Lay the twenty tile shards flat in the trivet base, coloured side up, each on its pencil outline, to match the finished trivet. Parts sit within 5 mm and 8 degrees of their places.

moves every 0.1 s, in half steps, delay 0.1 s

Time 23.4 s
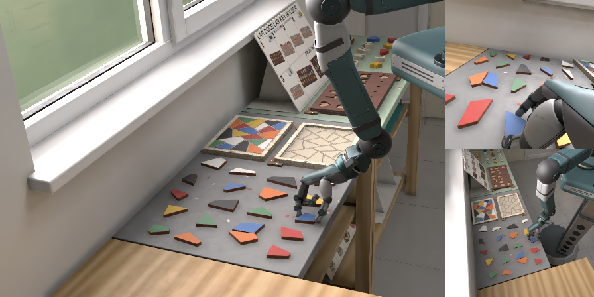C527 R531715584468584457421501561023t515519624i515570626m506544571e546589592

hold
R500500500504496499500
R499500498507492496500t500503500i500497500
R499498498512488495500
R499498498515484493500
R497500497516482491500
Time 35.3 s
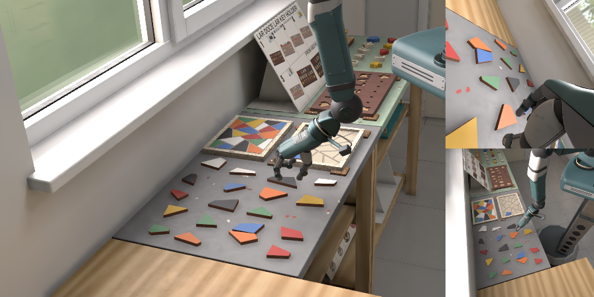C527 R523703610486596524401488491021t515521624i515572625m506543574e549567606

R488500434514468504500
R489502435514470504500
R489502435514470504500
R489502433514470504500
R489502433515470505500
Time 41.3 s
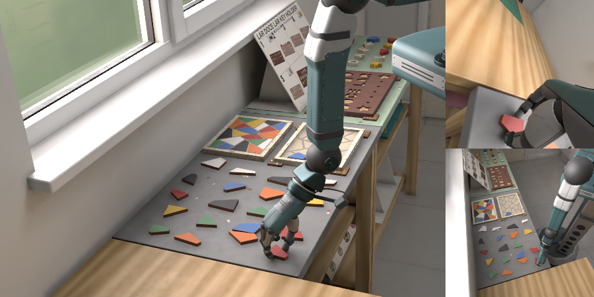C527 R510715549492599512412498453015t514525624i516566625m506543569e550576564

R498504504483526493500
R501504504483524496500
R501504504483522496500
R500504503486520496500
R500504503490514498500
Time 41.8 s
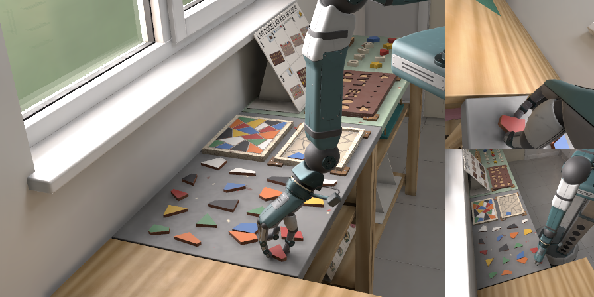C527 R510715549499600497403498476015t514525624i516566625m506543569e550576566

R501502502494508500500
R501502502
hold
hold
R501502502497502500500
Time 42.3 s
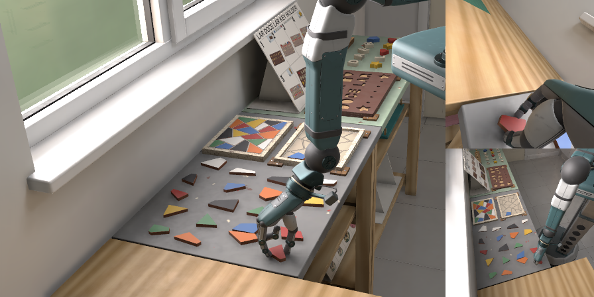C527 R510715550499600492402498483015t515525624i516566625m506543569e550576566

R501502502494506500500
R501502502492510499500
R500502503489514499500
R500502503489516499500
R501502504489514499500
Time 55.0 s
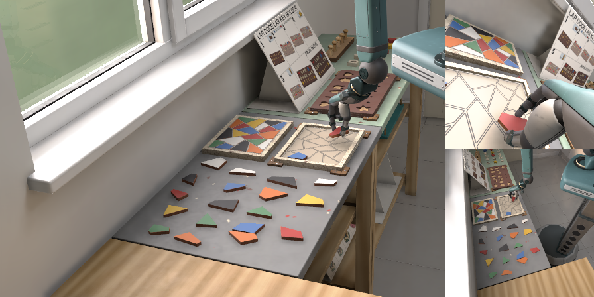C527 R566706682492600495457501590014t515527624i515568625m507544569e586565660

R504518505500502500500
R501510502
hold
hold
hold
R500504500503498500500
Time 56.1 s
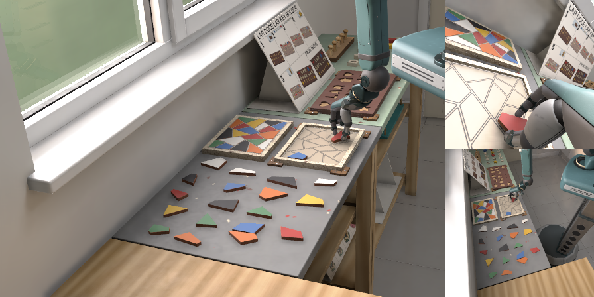C527 R567711684492600498457499590014t515527624i515568625m507544569e587571661

hold
R500502500
R500502500
R500504500t502504500
hold
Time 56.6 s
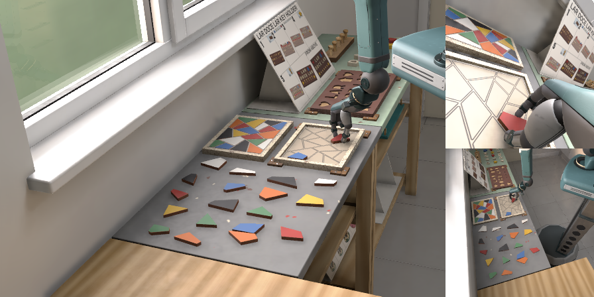C527 R567712684492600498457499590014t515527624i515568625m507544569e587573661

R500500500
hold
hold
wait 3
R501500502
Rt500504499
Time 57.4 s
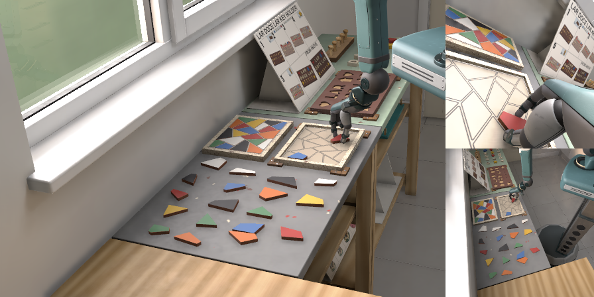C527 R566713684492600498457499590014t517527625i515568625m507544569e587573661

R500500503
Rt499503499i500497499
Rt500501500i500499500
Rt500499500i500501500
Rt500497500i500503500
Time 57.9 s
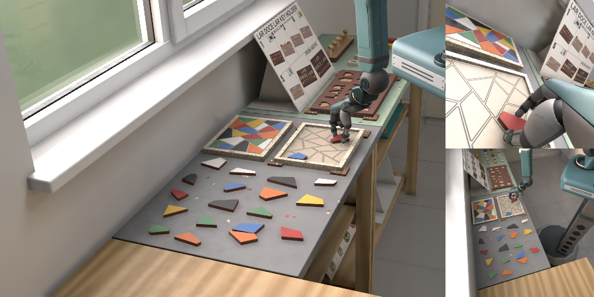C527 R566713685492600498457499590015t516526625i515568625m507544569e587573661

hold
hold
Ri500499500m500500502
Rt499500500i500499500m500500503
Rm500499504
R502496499m499500502
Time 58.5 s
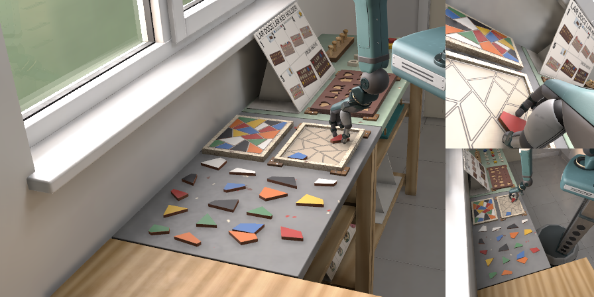C527 R566713685492600498457499590018t516524625i515570625m507544571e587573662

R502490499m499500502
R500482500
R500476500m500500501
R500476500
R500476500
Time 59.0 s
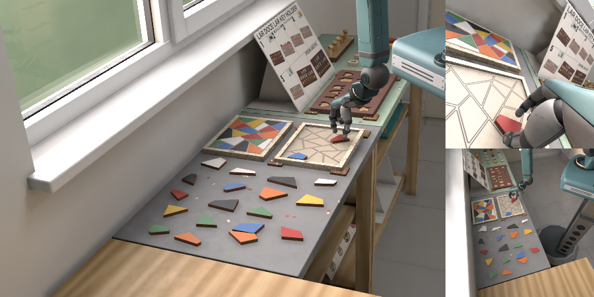C527 R567708685492600498457498590018t515524625i515570625m506544574e587569661

R500484500
R500490500
hold
hold
hold
R495496488500498500500t500488500i500512500
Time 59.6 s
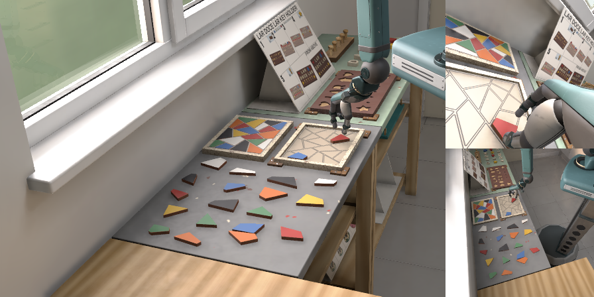C527 R567705685492600498457498590018t515524625i515570625m506543574e587565660

R489494472500496503500t500481500i500519500
R483496453500496506500
R478498437497496508500
R473498423496496511500
R468500411495496512500
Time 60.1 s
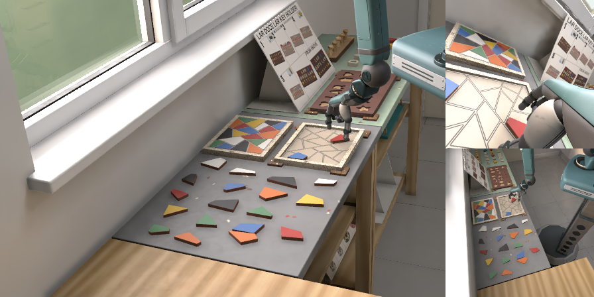C527 R563704675489599497454498589045t515506625i515588625m506544574e583565657

R467502404493494514500
R466502403493492514500
R464500404493492514500
R465500401491490514500
R465502401491488514500
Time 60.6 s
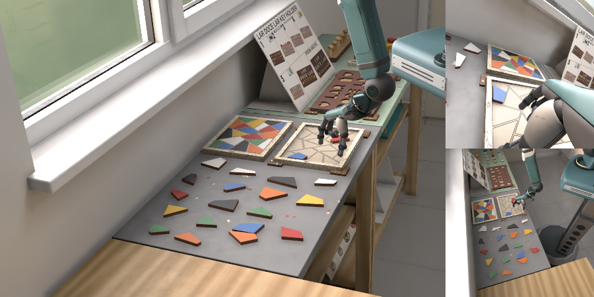C527 R554704650477597490450497586047t515505625i515589625m506544574e569569646

R465502401491488514500
R465504401489486512500
R463504402488486510500
R466506403486486512500
R467508407488486510500
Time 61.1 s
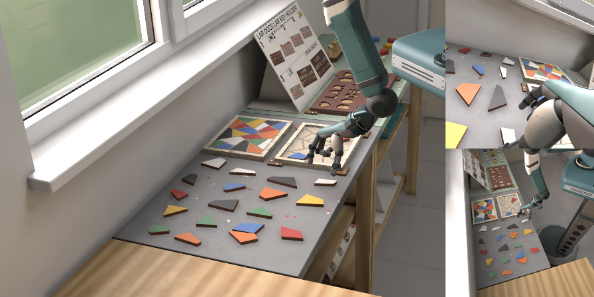C527 R545705624468592478440498580047t515505625i515589625m506544574e555575627

R470514417489486509500
R476522433491488505500
R486528459494492502500
R494530481498496501500
R499520493
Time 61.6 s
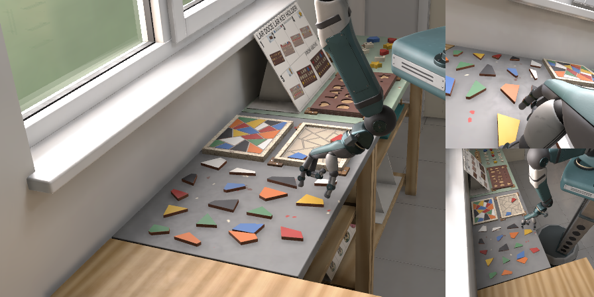C527 R538709605466588467432501573047t515505625i515589625m506544574e549582611

hold
hold
hold
R498502501
R498504501
R500508500
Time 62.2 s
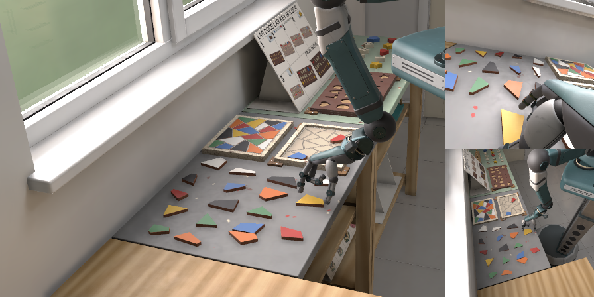C527 R537712604466588466431501572047t515505625i515589625m506544574e548585610

R500508500
R500508500
R500506500
R500504500
R500504500
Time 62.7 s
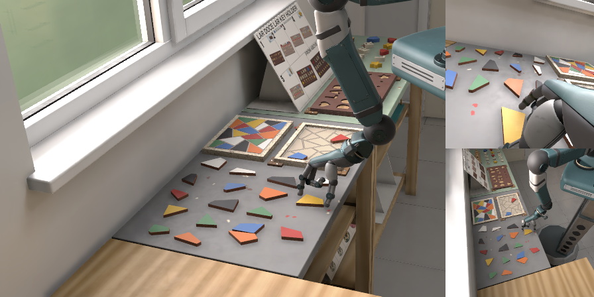C527 R537714604466588466431501572047t515505625i515589625m506544574e548587610

R500504500
hold
R503502500
R503504500
Rt500504500i500495500
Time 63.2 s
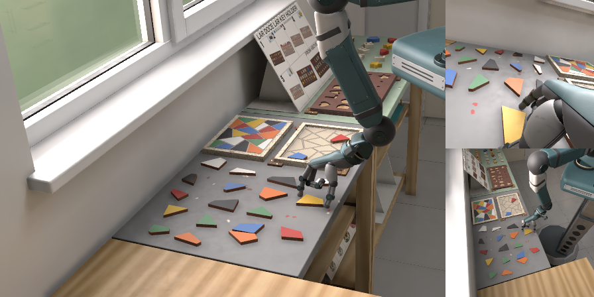C527 R537715604466588466431501572047t515505625i515589625m506544574e548588610

R500500500
Ri500495500
Rt500504500i500495500
Ri500495500
Rt499503500i500497500
Rm500500498
Ri500497500m500500497
Rm500500497
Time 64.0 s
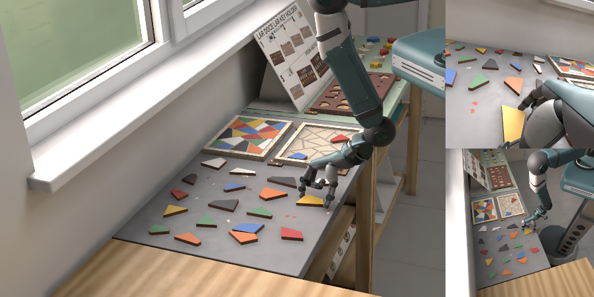C527 R538715604466588466431501572041t516507625i515584625m506544573e548588610

hold
hold
Rm500500498
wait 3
R500500500505494496500
R499500498509488492500
R497498497512484490500
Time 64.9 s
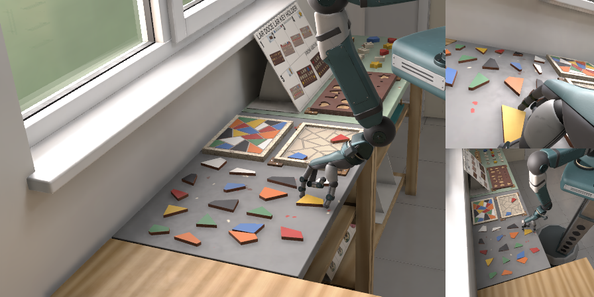C527 R538715604467589467430500571041t516507625i515584625m506544569e548587610

R496498498515480487500
R496498498518478487500
R497498497518476487500
R497498497516474488500
R497500497518474490500
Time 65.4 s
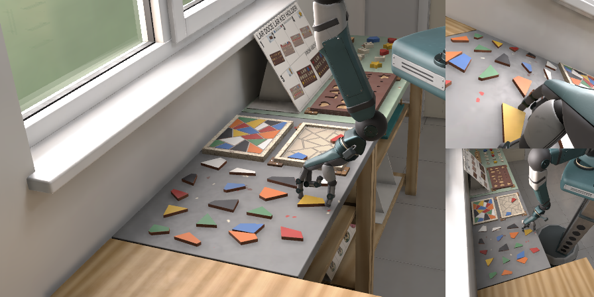C527 R537715604483595475418500557041t516507624i515584625m506544569e548581609

R496500498518474490500
R497500497516474491500
R497500497518474493500
R497500497517474496500
R499500496517474496500
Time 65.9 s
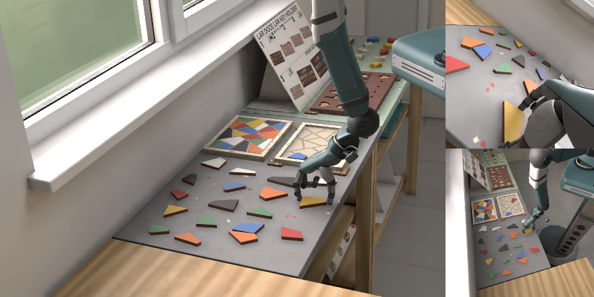C527 R537715603496599489406500535041t515507624i515584625m506544569e548578607

R499500496517474496500
R499500496517474496500
R499500496519472497500
R502500496518472500500
R502500496518474500500
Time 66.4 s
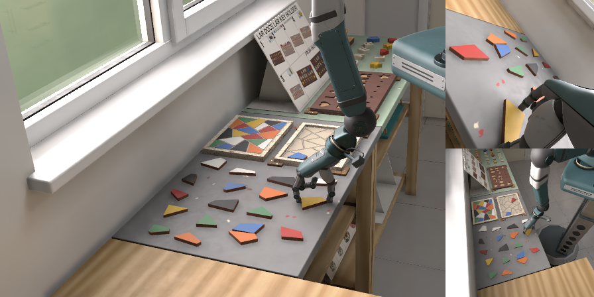C527 R537715603501600506400500510041t515507624i515584625m506544569e548576604

R502500496518474500500
R502500496517474501500t500503500i500497500
R502500496518474503500t500503500i500497500
R502500496520474504500t500503500i500497500
R502502496520476504500t500503500i500497500
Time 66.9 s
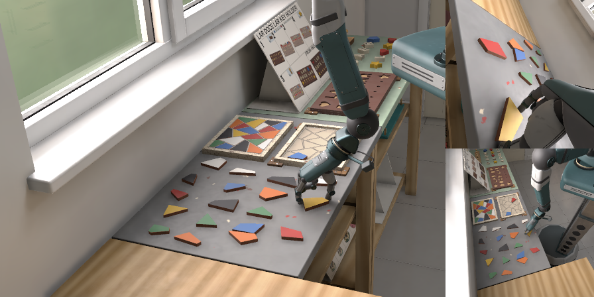C527 R537715603496597523401500485037t515510624i515581625m506544569e547577602

R502502496519476507500t500503500i500497500
R503502497519476507500t500503500i500497500
R505502496519478507500t500503500i500497500
R503502497517482507500t500503500i500497500
R502502499512486505500t500504500i500497500
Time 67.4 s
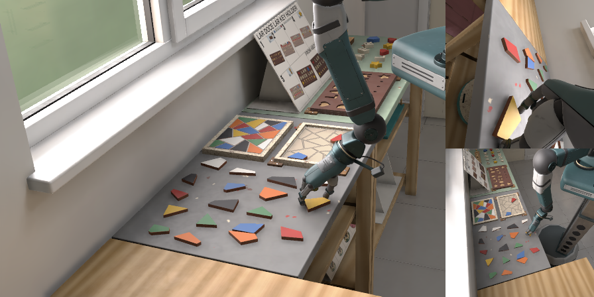C527 R537715603484591539407500463033t515513624i515578625m506544569e547581599

R502500499i500496500
R502500499501498502500t501504500
hold
R500500500
Rt501503500i501497500
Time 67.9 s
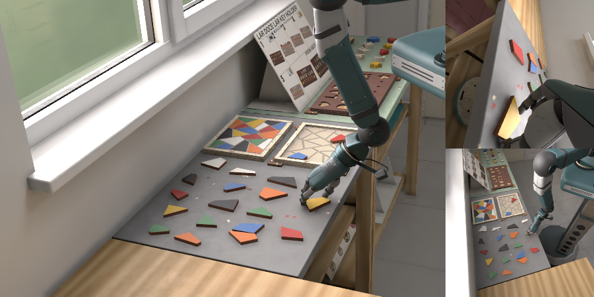C527 R537715602479588543410500457032t515514625i515577626m506544569e546583599

Rt500501500i500499500
Rt500499500i500501500
Rt500497500i500503500
Rt500495500i500505500
hold
Rt500499500i500504500m500500502
Rm500500503
R500498500m500500504
R500494500m500500503
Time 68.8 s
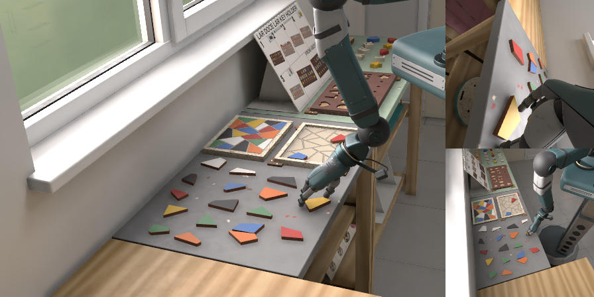C527 R537715602479588543410500457039t515510625i515583626m506544571e546583599

R500488500m500500502
R500484500497502500500
R500486500496504498500t500504500i500497500m500500501
R498492501493508498500
R498496501490512495500i500497500
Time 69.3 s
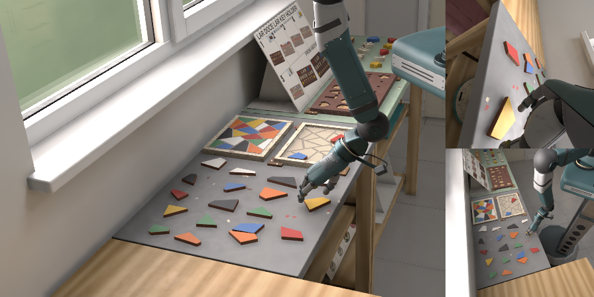C527 R537712602481589541409499459036t515511625i515582626m506543574e547580599

R498498501485516495500t501504499i501496499
R496498501481522493500t501514498i501486498m500500498
R496496501478526493500t500504500i500495500m500500499
R497496503479526494500t500497500i500503500m500500501
R497498503478528496500
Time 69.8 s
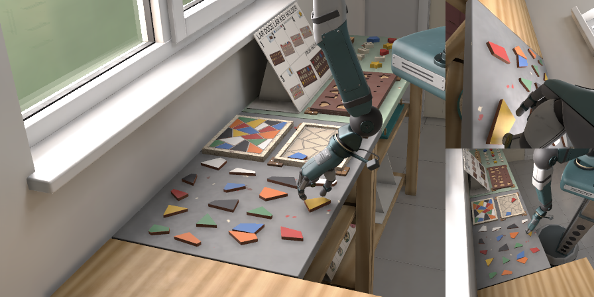C527 R537712602493596528403499477022t515521624i516573625m506543573e547575600

R497498503479528497500t500495500i500505500m500500501
R500498503480528499500
R500498503480528499500
R500500503479528500500
R500500503480528501500
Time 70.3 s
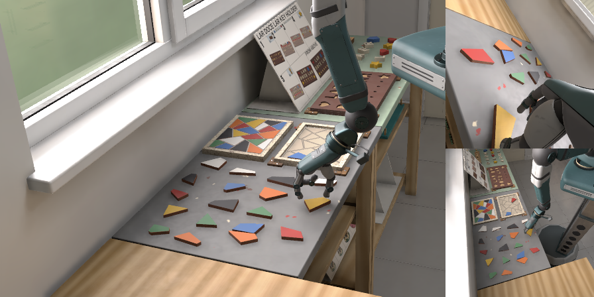C527 R537711602500600509400499504032t515515624i515579625m506543574e548573603

R500500503481528503500
R500498503480528504500
R500500503480528504500
R500500503480528504500
R501500502481528506500
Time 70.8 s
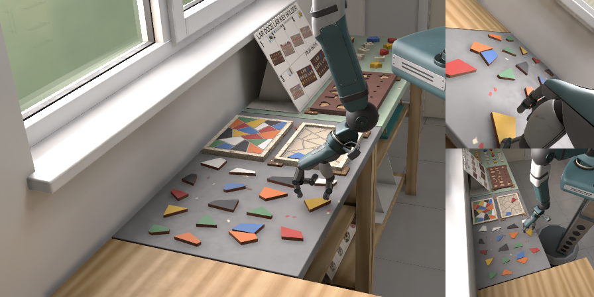C527 R536711602497600491405500531032t515515624i515579625m506543574e548573605

R504500502480528507500
R503502503481528509500
R503502503482526510500
R503502503481526511500
R504502502481526511500
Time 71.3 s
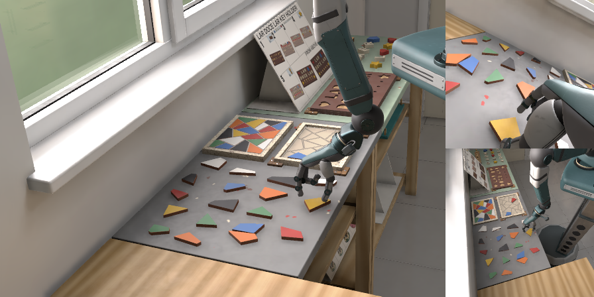C527 R536712602484596475416500555032t515515624i515579625m506543574e548577607

R504502502481526514500
R504504502482526516500
R503504500480524517500
R504504499483522517500
R504502499486518517500
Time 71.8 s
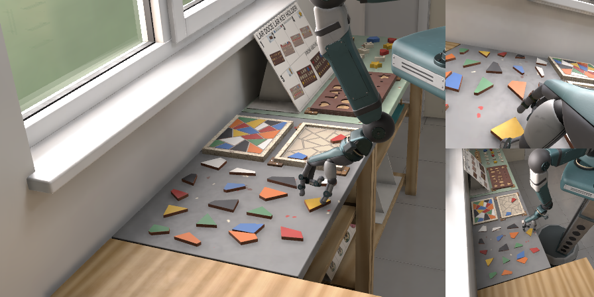C527 R536712601464586464431502573032t515515624i515579625m506543574e548584608

R504502502486514515500
R503502500492510509500
hold
R500500500500500500500
hold
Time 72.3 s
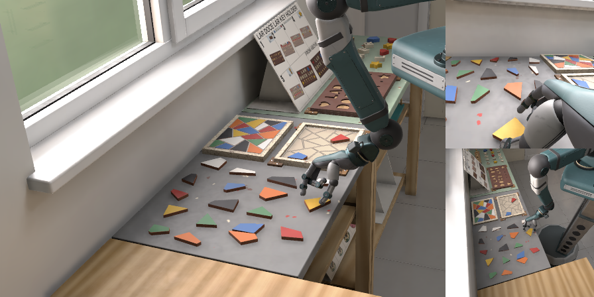C527 R537712601453580461438502579032t515515624i515579625m506543574e548590608

hold
R503504500
R503508500498502501500
R501510502
R500508500
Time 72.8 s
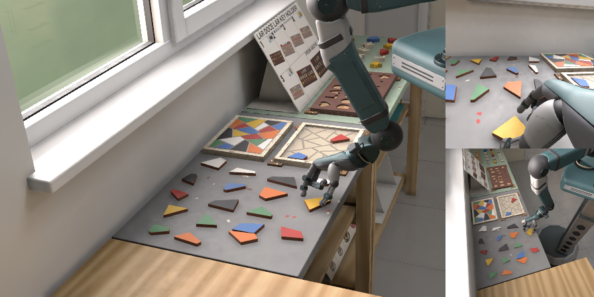C527 R537713601453579461439502579032t515515624i515579625m506543574e548591608

R500508500
R500506500
R500504500
R500504500
hold
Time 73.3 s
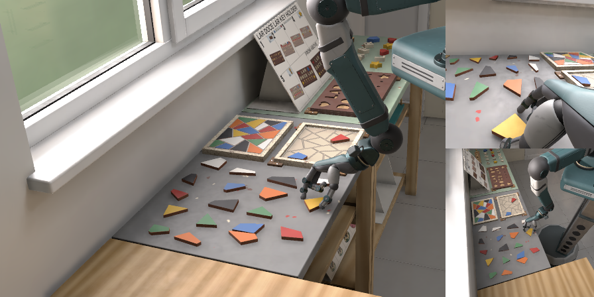C527 R537715601453579461439502579032t515515624i515579625m506543574e548593608

R500502500
R500502500
R500500500
hold
hold
Ri499500500
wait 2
Rt500504500i500496500
Rt500505500i500495500
hold
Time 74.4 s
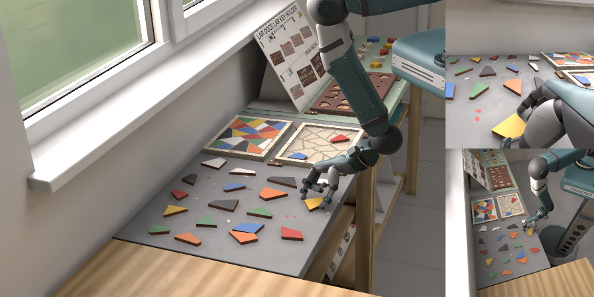C527 R537715601453579461439502579030t515516624i515578625m506543574e548594608

Rt500504500i500495500
Rt500504500i500495500
Rt500499500i500499500
Rt500502500i500497500m500500498
Rm500500497
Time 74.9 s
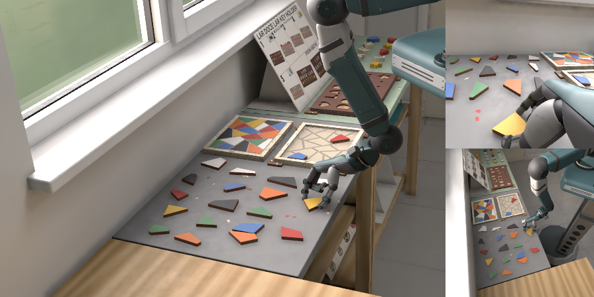C527 R537715601453579461439502579026t515518624i515575626m506543574e548594608

Rt500504500i500496500m500500497
Ri500496499m500500497
Rt500504499
Ri500496499
Rm500500499
hold
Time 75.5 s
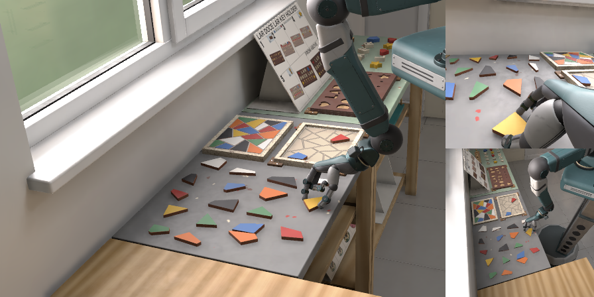C527 R537715601453579461439502579024t515520624i515574625m506543570e548594608

hold
R500500500505496496500
R499498498509490489500
R499498498514486485500
R496498498515482484500
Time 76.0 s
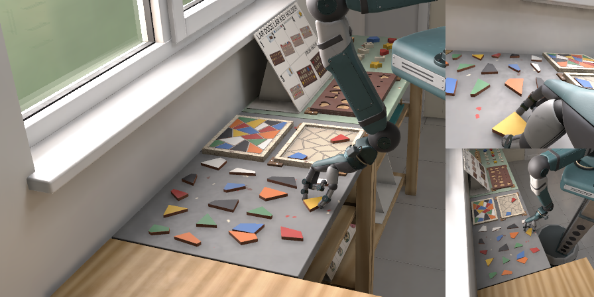C527 R537715601459583463435502576023t515520624i515573625m506543569e548592608

R496496498517480483500
R496496498517478483500
R496498498517476483500
R495498497517476486500
R496498495516476488500
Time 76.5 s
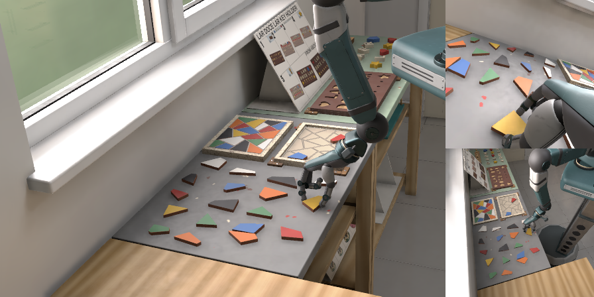C527 R537715601479593471421502561023t515520624i515573625m506543569e548583607

R497498497516476488500
R497498497518474490500
R497500497518474490500
R497500497518474493500
R496500495518472493500
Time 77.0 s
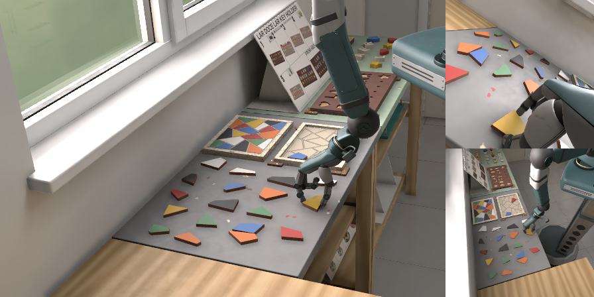C527 R536715601494598483409502541023t515520624i515573625m506543569e548578605

R499500496519472494500
R499500496517474496500
R499500496516474497500
R499502496517474498500
R502502496517474498500
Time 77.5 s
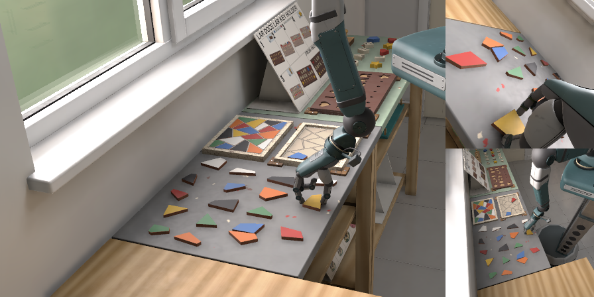C527 R536715601501600500401501517023t515520624i515573625m506543569e547576603

R502500496516474497500
R500500497513478497500
R500500497510484499500
hold
hold
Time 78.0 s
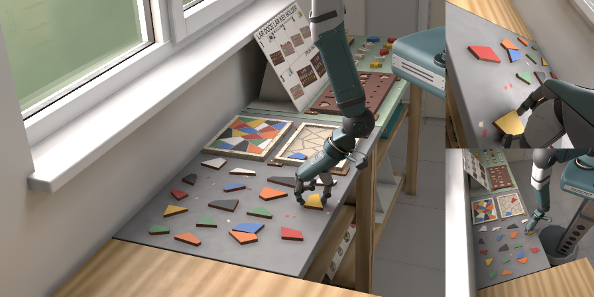C527 R536715601501599512400501497023t516520624i515573625m506543569e547575601

R500500500500500500500
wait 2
R499500498503496500500
R499500498506492500500
R502500499507490499500
R502500499508486501500
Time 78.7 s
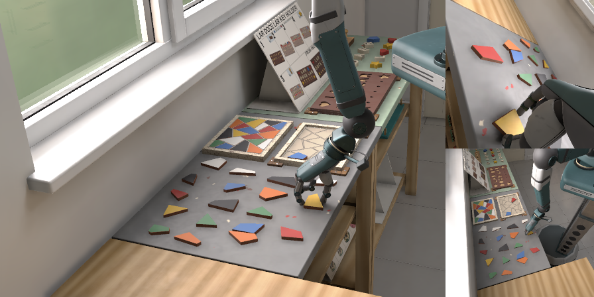C527 R536715600500599515400501493023t515520624i515573625m506543569e547575601

R500500497511484501500
R500500497510486502500t499503500i501497500
R502500499508488501500
R502500499506492500500
R502500499503496500500
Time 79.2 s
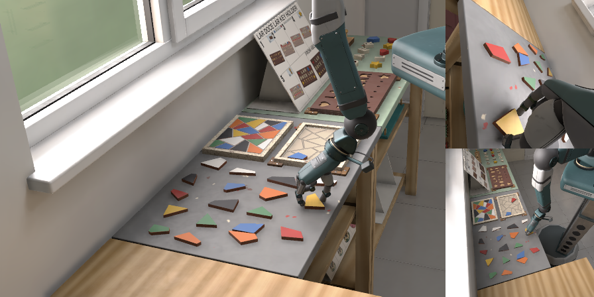C527 R536715600497597524402502481023t515520624i515573625m506543569e547576600

hold
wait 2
R500498500
R500496500
R500494500
hold
